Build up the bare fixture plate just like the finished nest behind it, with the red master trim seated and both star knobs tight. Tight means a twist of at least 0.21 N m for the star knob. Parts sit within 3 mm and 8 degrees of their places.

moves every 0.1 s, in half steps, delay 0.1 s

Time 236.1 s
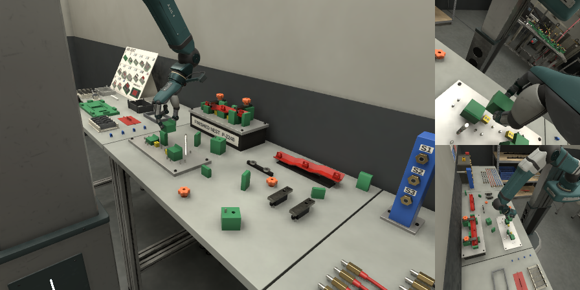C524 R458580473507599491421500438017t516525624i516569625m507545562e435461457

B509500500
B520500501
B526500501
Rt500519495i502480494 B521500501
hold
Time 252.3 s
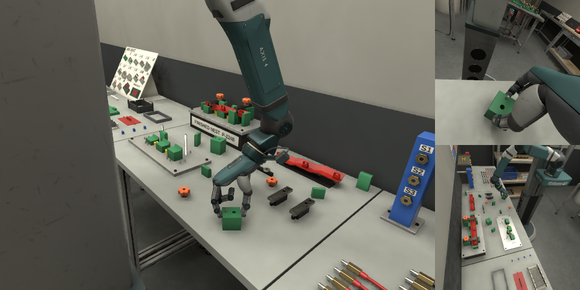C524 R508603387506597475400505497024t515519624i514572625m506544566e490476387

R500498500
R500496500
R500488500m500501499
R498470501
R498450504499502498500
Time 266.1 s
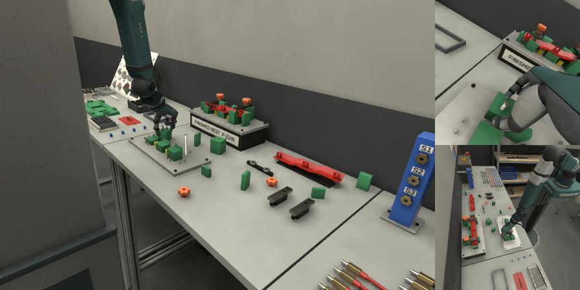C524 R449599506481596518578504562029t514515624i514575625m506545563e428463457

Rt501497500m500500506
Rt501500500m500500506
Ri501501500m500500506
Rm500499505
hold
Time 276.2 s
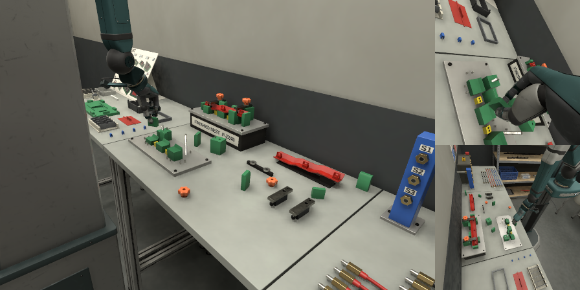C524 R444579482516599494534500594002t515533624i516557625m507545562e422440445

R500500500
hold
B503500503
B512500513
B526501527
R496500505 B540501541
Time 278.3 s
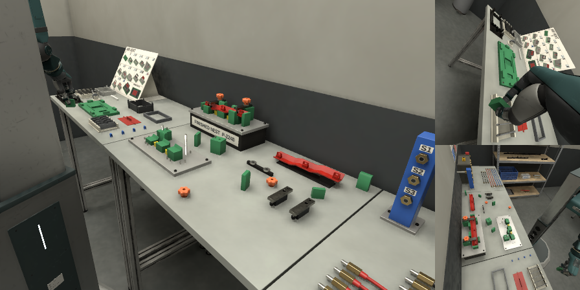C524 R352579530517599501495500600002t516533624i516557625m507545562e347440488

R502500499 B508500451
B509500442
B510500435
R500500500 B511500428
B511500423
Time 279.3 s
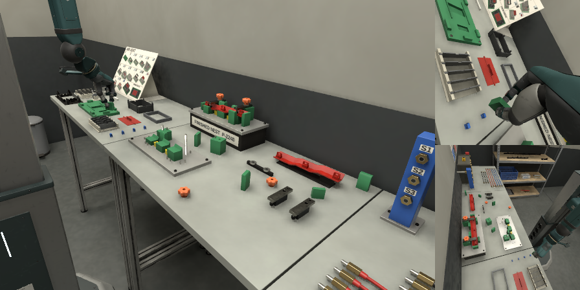C524 R398579522515599493542500591002t516533624i516557625m507545562e374440487

B513499413
B513499417
B512500422
B511500428
B510500433
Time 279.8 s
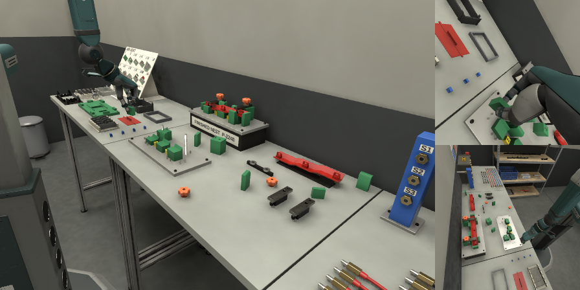C524 R421579507513599489566500575002t516533624i516557625m507545562e388440480

B509500441
R500500500 B508500450
B507500460
Rt503513496i501490497 B505500470
R498500501 B503500480
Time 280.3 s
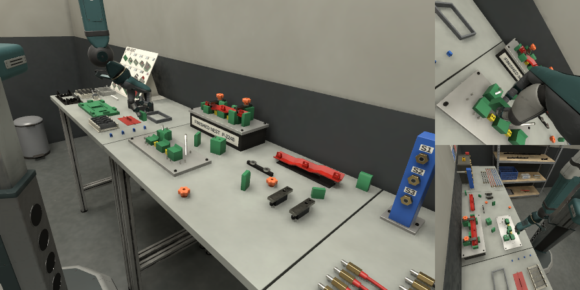C524 R433579495510599487579500562002t516533624i516557625m507545562e395440475

B502500491
hold
Rt501511496i502488495
hold
hold
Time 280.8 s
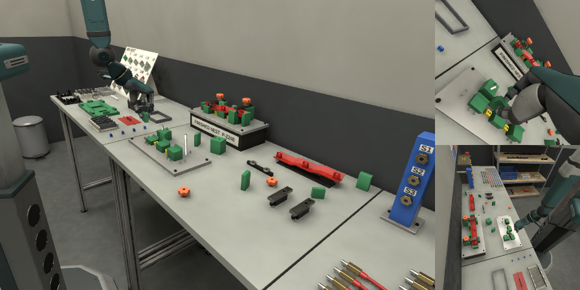C524 R435579493510599487580500560002t517534624i516558625m507545562e396440474

hold
hold
B493500501
B479500502
B467500506
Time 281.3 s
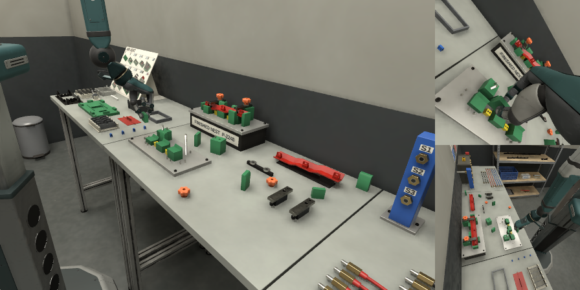C524 R435579491510599486580500559002t517534624i516558625m507545562e397440471

Rt500511496i502488496 B465500508
B476500507
hold
hold
hold
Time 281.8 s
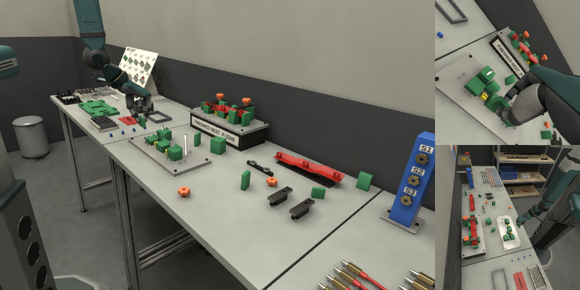C524 R435579482510599487579500561002t517534623i516558625m507545562e397440462

hold
hold
hold
hold
Rt499511497
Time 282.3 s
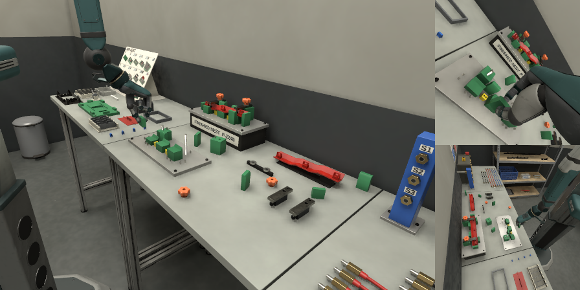C524 R435579482510599487580500561002t517534623i516558625m507545562e397440462

hold
hold
R496502514502498499500
R493502525501494497500
R490502538502490496500
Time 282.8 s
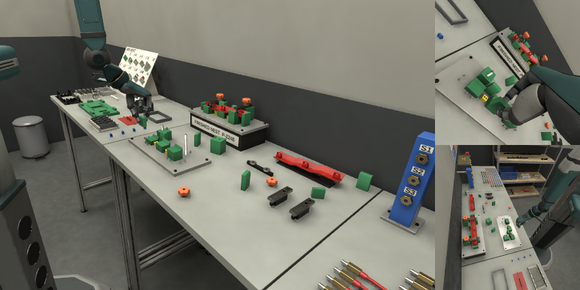C524 R435579484511599488578499562002t515534624i516557625m507545562e397440464

R490506547503488494500
R491520544504490495500
R493532536502492496500
R497542523
R499546510
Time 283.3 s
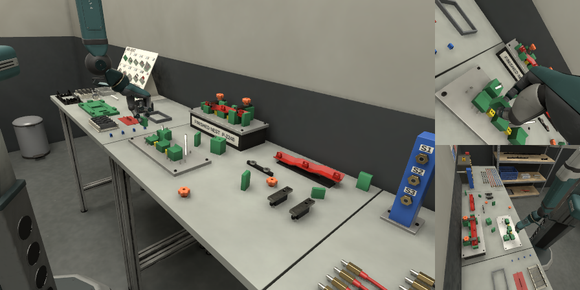C524 R433585493516598490573495568002t515534624i516557625m507545562e398447471

R499546503
R498542501
R500532500
R499520498
R500514500
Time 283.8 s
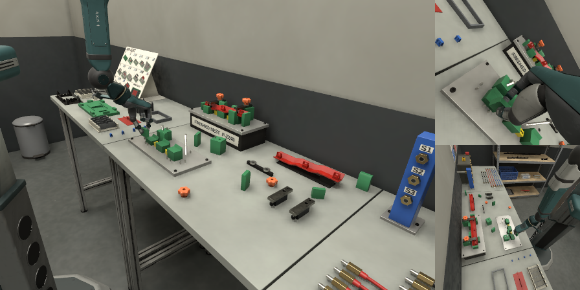C524 R433595493516598491573495568002t515534624i516557625m507545562e403456473

R501512502
R501512502
R501510502
R502506503
R502504503
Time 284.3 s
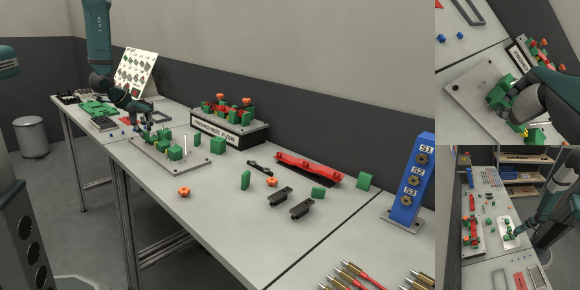C524 R434597493516598491573495568002t515534624i516557625m507545562e404458474

R501504502
hold
hold
hold
R500500500503502501500
R500502500505506501500
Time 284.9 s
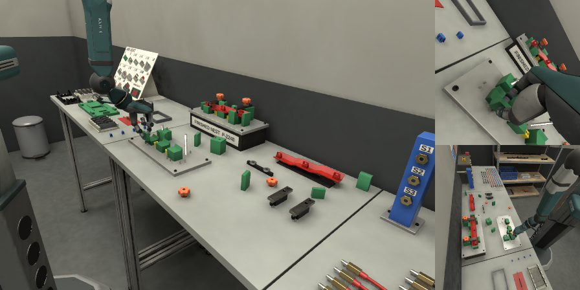C524 R434598494515598491574494567002t515534624i516557625m507545562e404459474

R500502500506508503500
R500504500
R500506500
R499508498
R500506500t502511497
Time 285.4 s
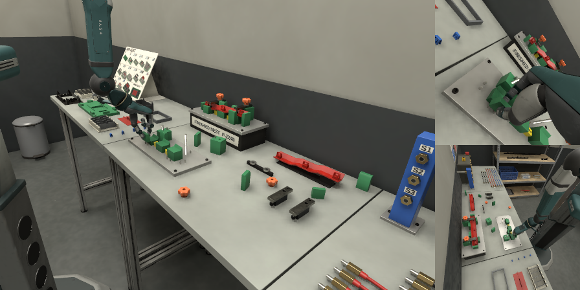C524 R434599494514599493576494565002t515534624i516557625m507545562e404460474

R502504499
R500504500
R500504500
hold
hold
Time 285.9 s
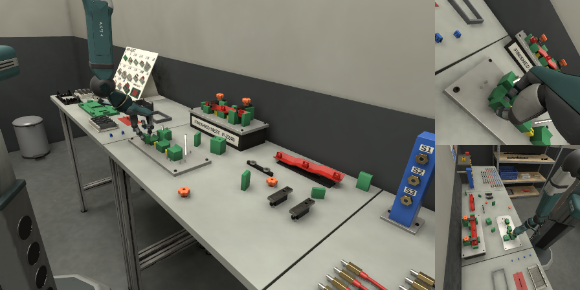C524 R434600494514599493576494565002t516534624i516557625m507545562e405461475

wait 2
R502502499
hold
R500502500
R500502500500500500500
R499504498
hold
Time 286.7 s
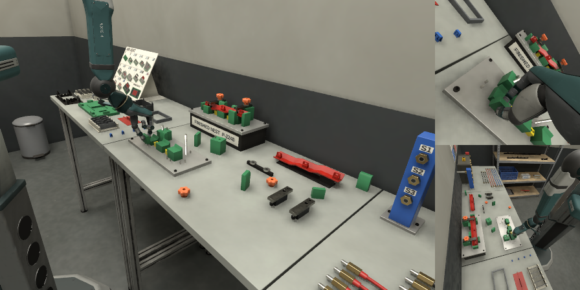C524 R434601494514599493576494565002t516534624i516557625m507545562e405462475

R500502500
R500502500
R500504500
hold
R500500500
hold
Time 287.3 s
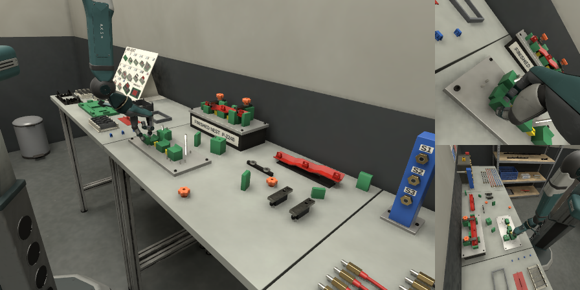C524 R434601494514599493576493564002t516534624i516557625m507545562e405463475

hold
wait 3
Rt500508497i501492497
Rt500502499i500498499
Rt500499500i500501500
Rt500497500i499503500
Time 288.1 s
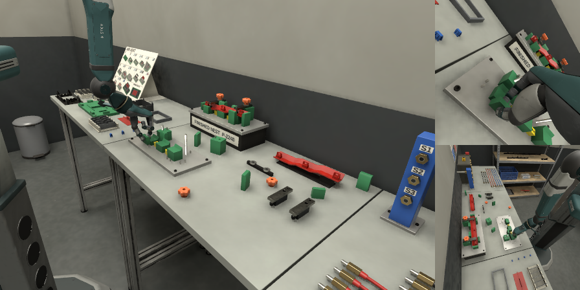C524 R434601494514599493576494565004t515533624i516558625m507545562e405462475

Rt500496500i499504500
hold
R502498499t500499500i500502500
hold
R500500500i500502500m500500502
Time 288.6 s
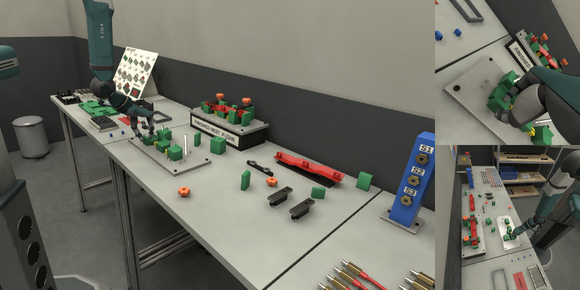C524 R434601494514599493576494564009t515529624i516562625m507545562e405462474

Rm500499507
Rm500499505
Ri500501500m500499507
Rt500499500m500500505
Rm500500505
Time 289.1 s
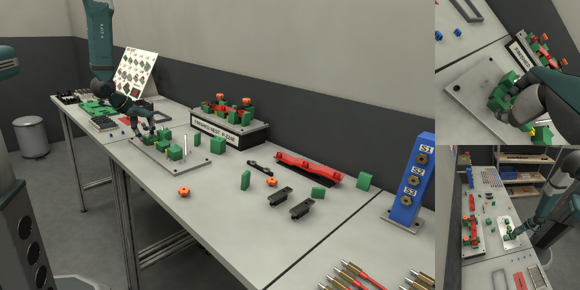C524 R434601494514599493576494565009t515529624i516564625m507543571e405462475

hold
Rm499500502
hold
R500498500m500500501
R500496500
R498488501
R497468499
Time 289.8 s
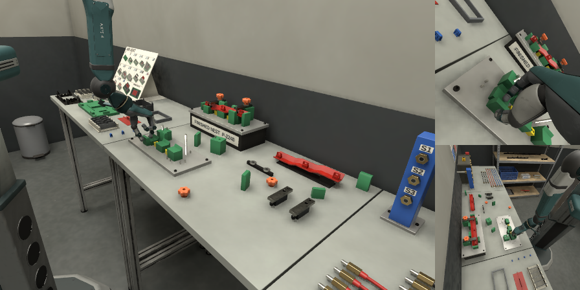C524 R434601494514599493576494565010t515529624i516565625m506543574e405461474

R500448496500502500500
R510430481504510502500
R524428465505518504500i500501500
R538444450507526505500
R548464440509532504500
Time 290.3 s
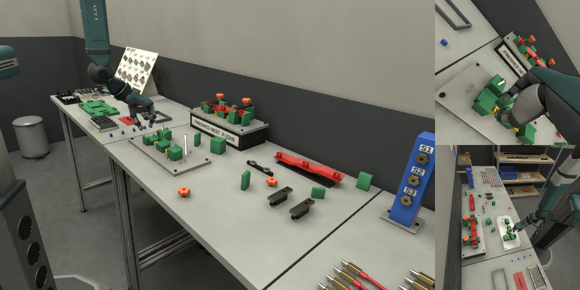C524 R437586489512599495581493558010t515529624i516565625m507543574e401447466

R551476432509534504500
R554476430511534503500t500499500
R555478431511534503500
R558480437512534505500i500501500
R559484438514534504500
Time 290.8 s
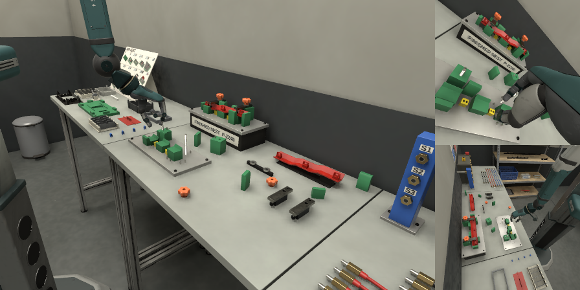C524 R450580473508600502595492530011t515528624i516565625m507543574e403443454

R564490438513534502500t500499500
R568498438513534502500
R572502437513534502500t500498500i499501500
R573502439514532501500
R573498439514532501500i500502500
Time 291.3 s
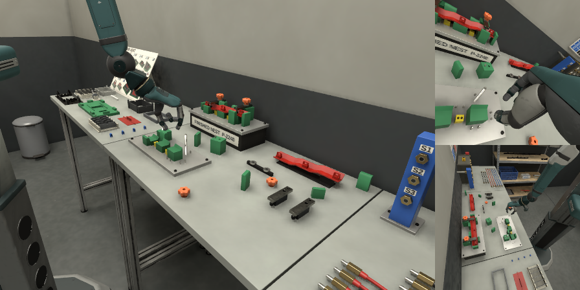C524 R469578458507599514600494497013t515526624i515567625m507543574e407446444

R576498435516532500500i500501500
R579498433516532500500i500501500
R583500431513530499500
R585502435513528499500t500499500i500501500
R585508439512526497500
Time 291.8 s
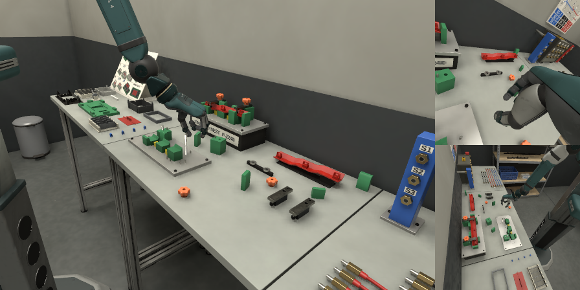C524 R488578444511597523596496472014t515526624i515568625m507543574e412453435

R585512444511522498500
R587510447509520499500
R588508449508518498500
R588516452508516498500
R580528459508514498500
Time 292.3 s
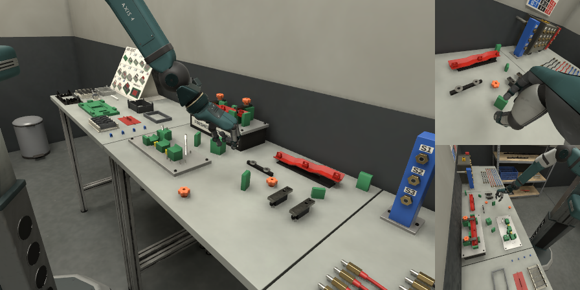C524 R510581431516594530589500454015t515525624i515568625m507543574e418468429

R554548474505510497500
R529560486
R509550495
R502532496
R499518498
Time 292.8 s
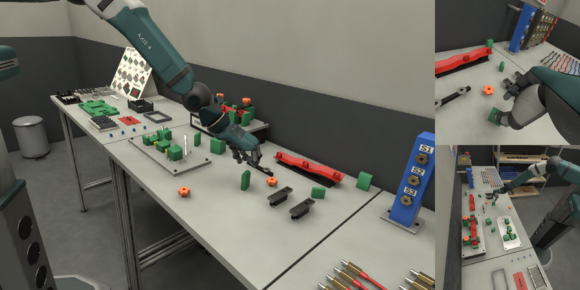C524 R521592427518593532586500449015t515525624i515568625m507543574e421484427

R499512498500500500500
R500506500
hold
hold
hold
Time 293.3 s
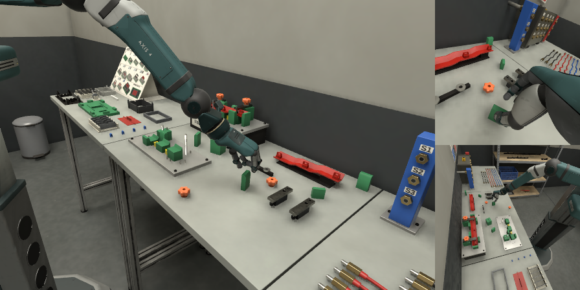C524 R521594427518593532586500449015t515525624i515568625m507543574e421485427

R500502500
R499508498
R499512498
R499512498
R500512500
R500512500
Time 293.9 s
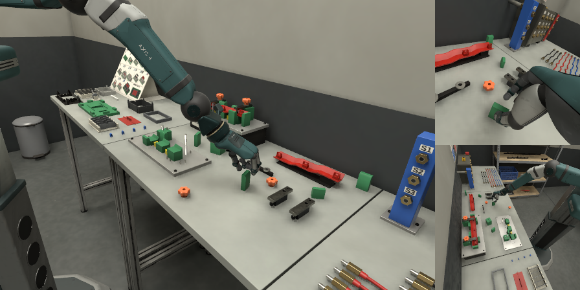C524 R521597426518593532586500449015t515525624i515568625m507543574e421488427

R499512498
R499510498
R499510498
R500510500
R500508500
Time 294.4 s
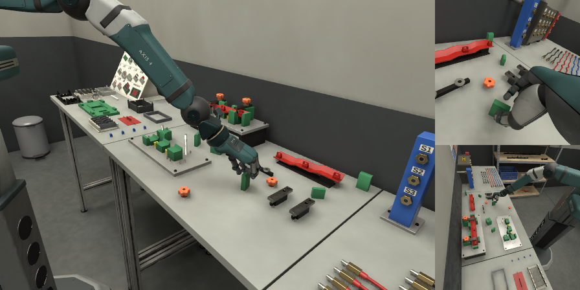C524 R520600426518593531586500449015t515525624i515568625m507543574e421490427

R500504500
hold
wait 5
R503500501t500503500i500496500
hold
Ri500496500
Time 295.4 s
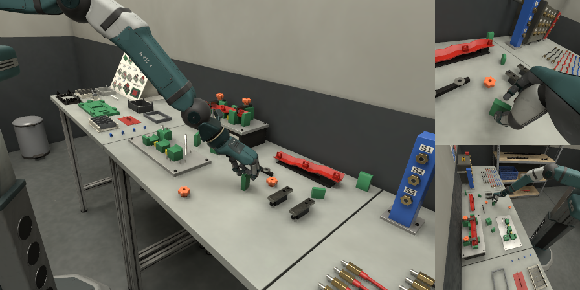C524 R521600426518593531586500449012t515527624i515566625m507543574e421491427

R500500500t500503501i500496500
Ri500496500
Rt500503500i500496500
Rt500505500i500495500
Rt500505500i500495500
